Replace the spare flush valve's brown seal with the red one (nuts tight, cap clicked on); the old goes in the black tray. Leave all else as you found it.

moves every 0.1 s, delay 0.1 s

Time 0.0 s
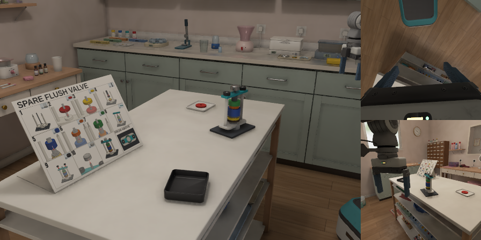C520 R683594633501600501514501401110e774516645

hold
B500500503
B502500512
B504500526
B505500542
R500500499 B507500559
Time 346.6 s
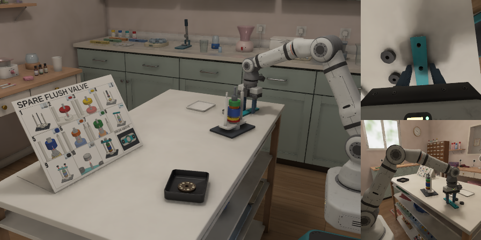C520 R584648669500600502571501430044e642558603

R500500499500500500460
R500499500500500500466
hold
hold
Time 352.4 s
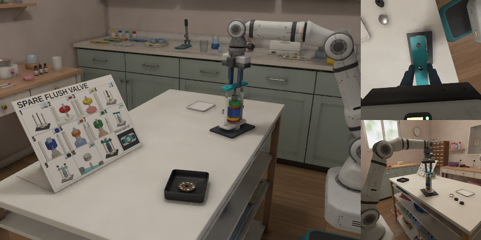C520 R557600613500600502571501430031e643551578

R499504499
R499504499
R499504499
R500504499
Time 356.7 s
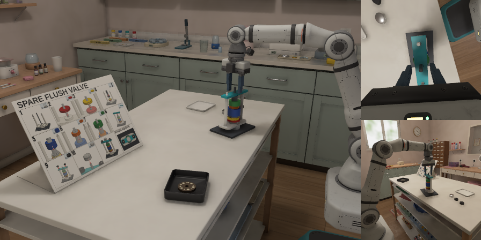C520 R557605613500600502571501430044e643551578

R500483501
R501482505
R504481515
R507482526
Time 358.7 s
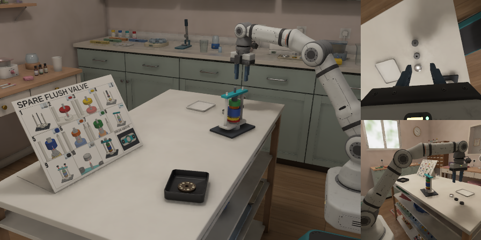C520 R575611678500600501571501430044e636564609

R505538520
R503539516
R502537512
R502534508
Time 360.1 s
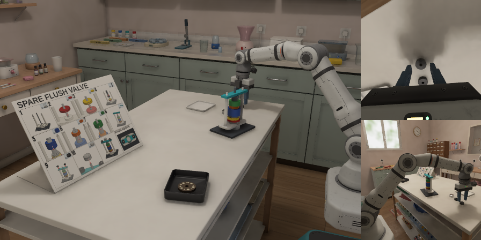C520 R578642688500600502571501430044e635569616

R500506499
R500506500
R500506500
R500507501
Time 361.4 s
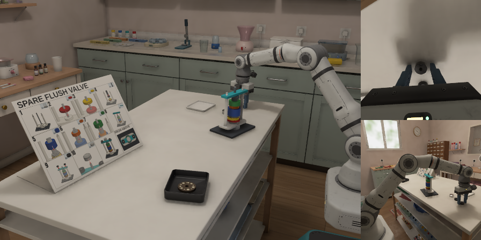C520 R578648688500600502571501430044e635570617

R500500499500500500463
hold
R500500500
hold
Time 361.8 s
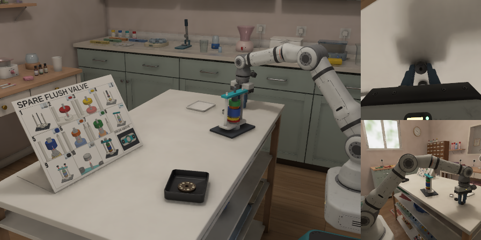C520 R578647688500600502571501430029e635569617

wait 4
R500496499
R500492499
R500489500
R500489501
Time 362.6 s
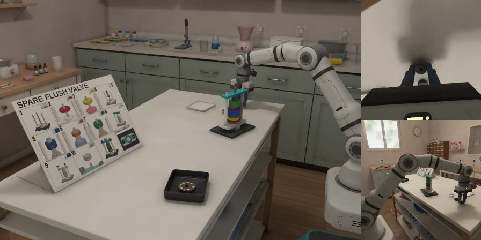C520 R578645688500600502571501430029e635569617

R499486500
R499482499
R499475498
R498468499
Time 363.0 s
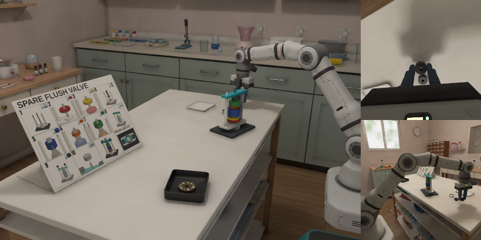C520 R578639688500600502571501430029e635569616

R498462497
R497458495
R495458492
R493460489
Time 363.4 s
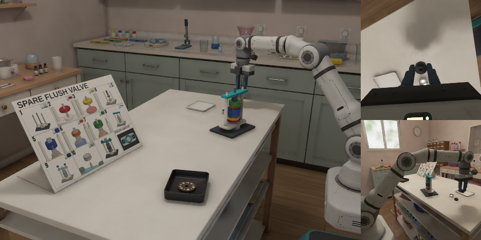C520 R577623686500600502571501430029e636567615

R491462485
R490463481
R487466477
R485469474
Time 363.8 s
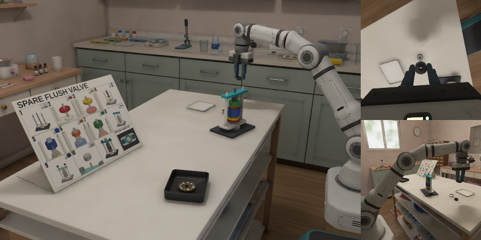C520 R573607680500600502571501430029e634567613

R483474470
R482480468
R480485466
R480488466
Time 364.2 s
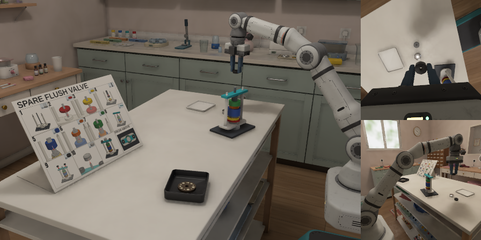C520 R565597667500600502571501430029e631566608

R482489464
R484489462
R485490460
R485492459
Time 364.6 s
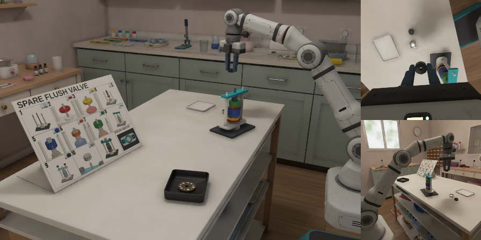C520 R558592652500600502571501430029e629564601

R485494459
R486495458
R490498459
R494499459
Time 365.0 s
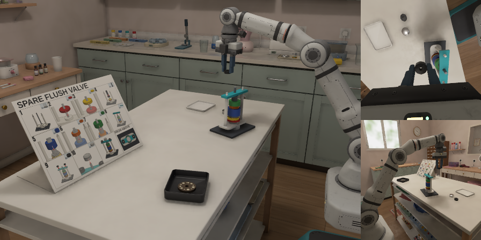C520 R551590634500600502571501430029e628561592

R494499459
R492499459
R492502459
R493505461
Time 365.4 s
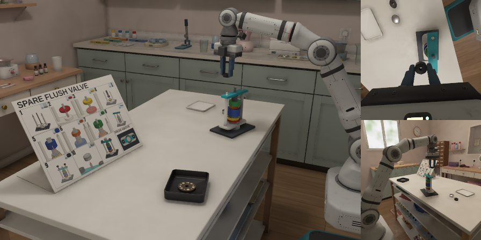C520 R548590617500600502571501430029e631557584

R495509468
R497513477
R501517486
R503518493
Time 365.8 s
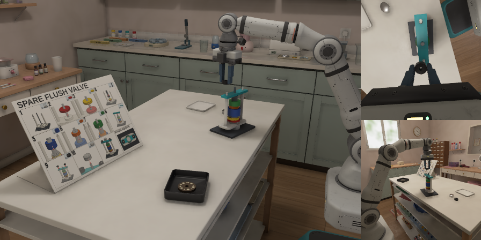C520 R547594605500600502571501430029e633555578

R503516498
R501512499
R500507499
hold
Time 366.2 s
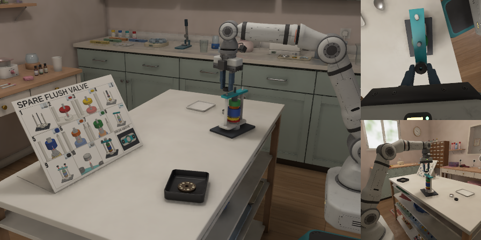C520 R547601604500600502571501430029e636553577

hold
hold
R501499500
R502500500
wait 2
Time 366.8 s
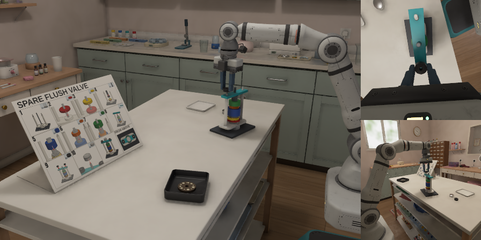C520 R548601604500600502571501430029e636553577

hold
R501500501
R501501501
hold
R500501500
R500502500
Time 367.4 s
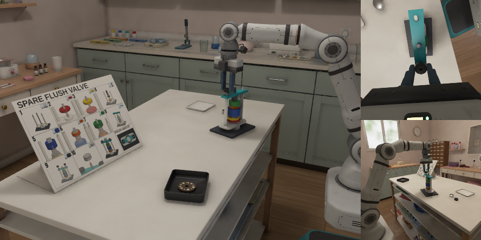C520 R548601604500600502571501430029e636553577

R500502500
R499502500
hold
R500502500
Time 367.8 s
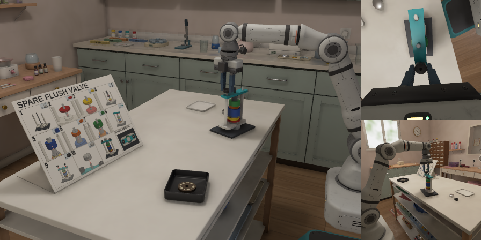C520 R548602604500600502571501430029e636553577

hold
R501501500
R500502500
R500502500
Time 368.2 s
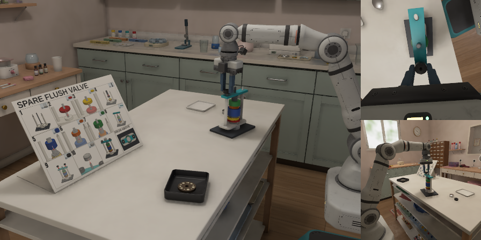C520 R548603604500600502571501430029e636553577

R500502500
R501502500
hold
R500501501
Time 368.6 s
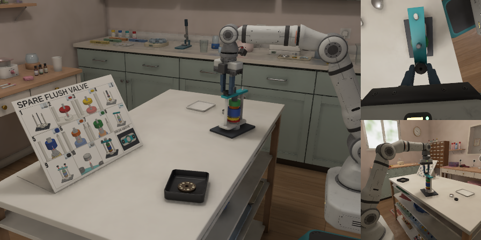C520 R548604604500600502571501430029e636553577

R500500500
hold
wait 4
R500500501500500500504
hold
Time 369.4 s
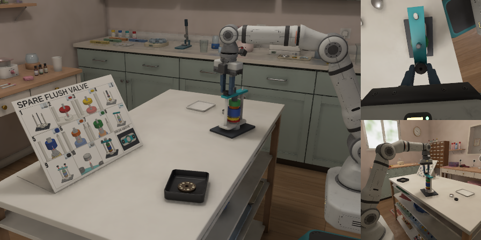C520 R548604604500600502571501430029e636553577

hold
hold
hold
hold
R501500500
hold
hold
hold
R500500500
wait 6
R500500500500503500500
R500500500500510500500
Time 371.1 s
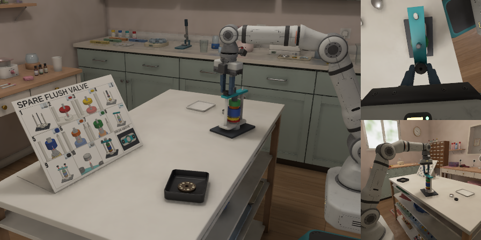C520 R548604604500600502571501430029e636553577

R500500500500515500500
R500500500500516500500
R500500500500516500500
R500500500500516500500
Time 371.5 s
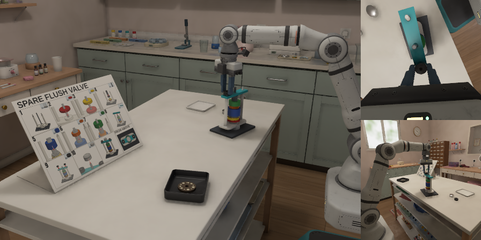C520 R548604604500600502558501419029e636553577

R500500500500516500500
R500500500500516500500
R500500500500516500500
R500500500500516500500
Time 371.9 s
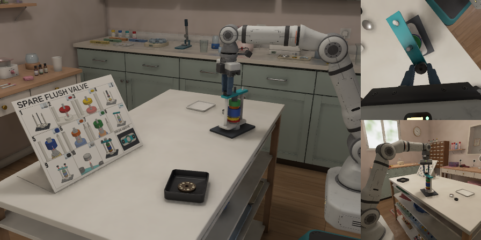C520 R548604604501600501537501407029e636553577

R500500500500516500500
R500500500500516500500
R500500500500516500500
R500500500500516500500
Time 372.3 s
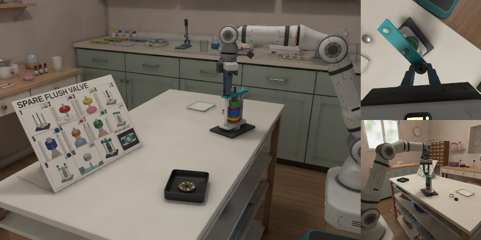C520 R548604604501600501515501401029e636553577

R500500500500515500500
R500500500500515500500
R500500500500516500500
R500500500500516500500
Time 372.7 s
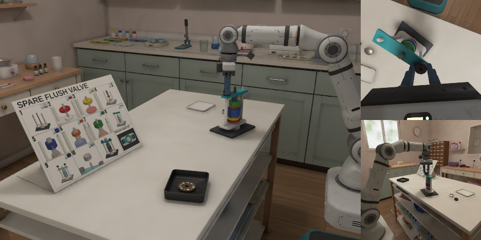C520 R548604604501600501492501400029e636553577

R500500500500513500500
hold
hold
hold
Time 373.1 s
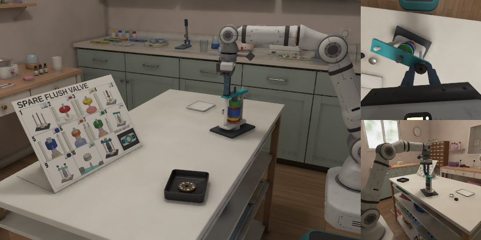C520 R548604604502600501475501403029e636553577

R500500500500509500500
R500500500500524500500
R500500500500535500500
R500500500500539500500
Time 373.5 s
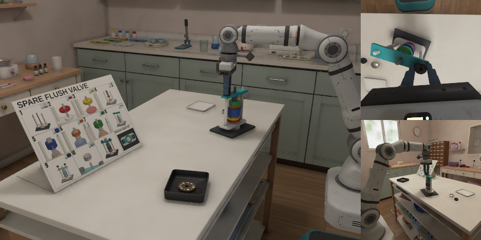C520 R548604604502600500460501408029e636553577

R500500500500540500500
R500500500501540500500
R500500500501540500500
R500500500500540500500
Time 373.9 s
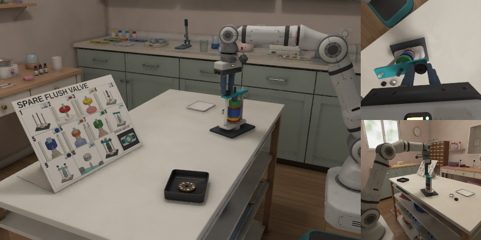C520 R548604604502600500417501444029e636553577

R500500500500540500500
R500500500500540500500
R500500500500540500500
R500500500500541500500
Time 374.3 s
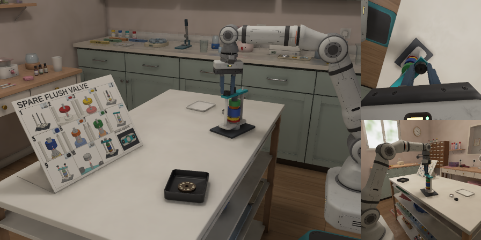C520 R548604604501600499400501499029e636553577

R500500500500541500500
R500500500500540500500
R500500500500540500500
R500500500500540500500
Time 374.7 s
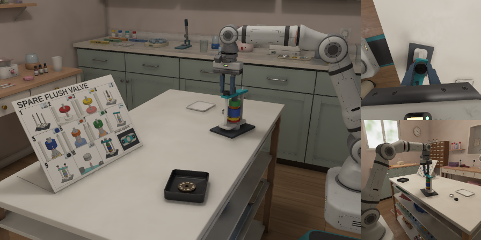C520 R548604604501600499416501555029e636553577

R500500500500540500500
R500500500500540500500
R500500500500531500500
R500500500500516500500
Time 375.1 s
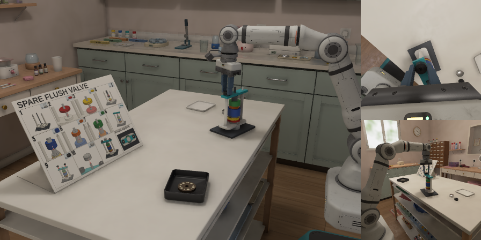C520 R548604604500600499460501592029e636553577

hold
hold
R500500500500500500516
hold
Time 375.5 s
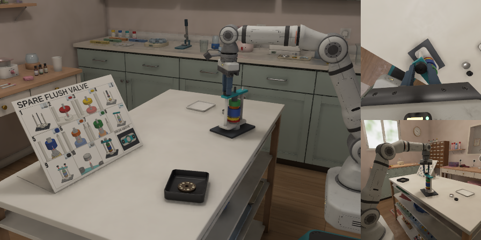C520 R548604604499600499473501596029e636553577

hold
hold
hold
hold
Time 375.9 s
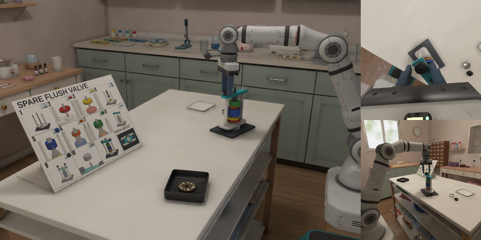C520 R548604604500600499473501596045e636553577

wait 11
R500500500500493500500
R500500500500481500500
R500500500500471500500
R500499500500468500500
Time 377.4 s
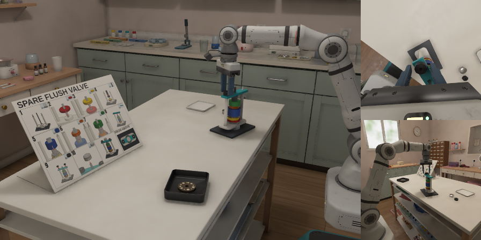C520 R548604604500600499457501590045e636553577

R501499500500468500500
R501500500500468500500
R500500500500468500500
R500500500500468500500
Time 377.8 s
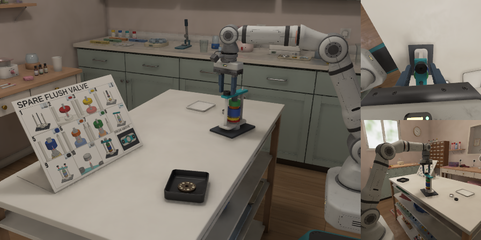C520 R548604604500600499421501561045e637553577

R500500500500468500500
R500499500500469500500
R500500500500469500500
R500500500500468500500
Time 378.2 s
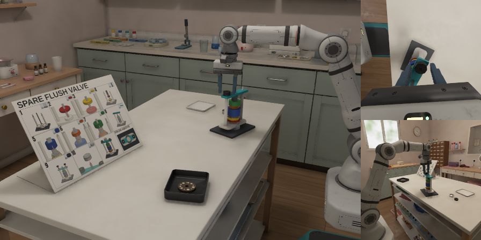C520 R548604605501600499402501519045e637553577

R500500500500468500500
R500500500500468500500
R500500500500468500500
R500499500500468500500
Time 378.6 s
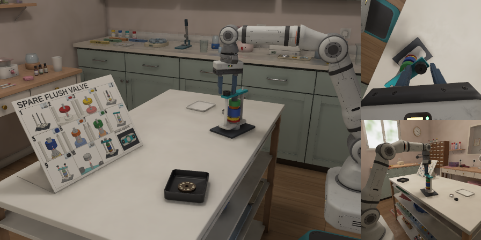C520 R548604604501600500404501473045e637553577

R500499500500468500500
R500500500500468499500
R500500500500468499500
R500500500500468500500
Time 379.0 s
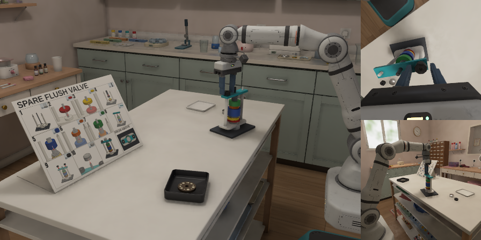C520 R548604604502600500426502432045e636553577

R501500500500469500500
R501499500500469500500
R500500500500468500500
R500500500500468500500
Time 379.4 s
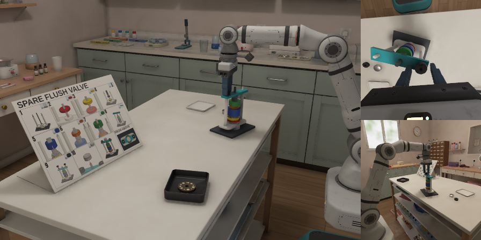C520 R548604604502600501464501407045e636553577

R500500500500468500500
R500500500500468500500
R500500500500468500500
R501499500500475500500
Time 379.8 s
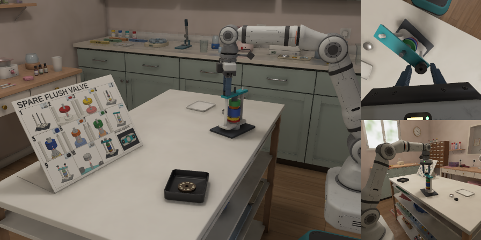C520 R548604604501600501510501401045e636553577

R500499500500488500500
R500500500500497500500
hold
hold
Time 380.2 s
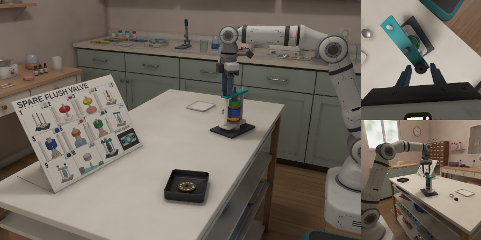C520 R548604604501600502527501404045e637553577

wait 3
R501499500500500500494
hold
hold
R500500500500500500494
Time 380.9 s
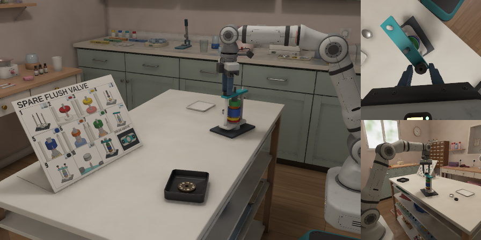C520 R548604604501600502527501404039e637553577

hold
R500500500500500500494
hold
R500500500500500500494
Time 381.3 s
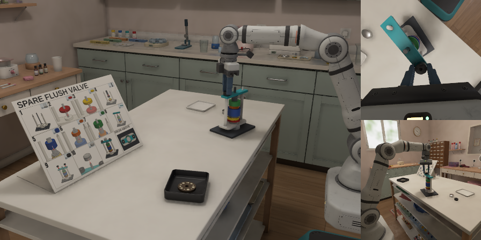C520 R548604604501600502527501404030e637553577

hold
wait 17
R500500500500509500500
R500500500500525500500
R500500500500537500500
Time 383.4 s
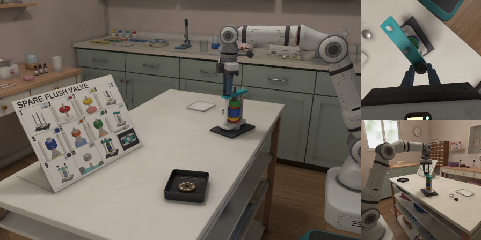C520 R548604604501600502522501403029e637553577

R500500500500541500500
R500500500500541500500
R500500500500541500500
R500500500500541500500
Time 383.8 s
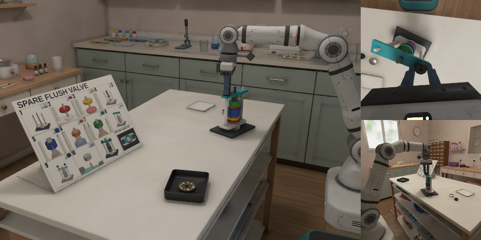C520 R548604604502600501467501406029e637553577

R500500500500541500500
R500500500500541500500
R500500500500541500500
R500500500500541500500
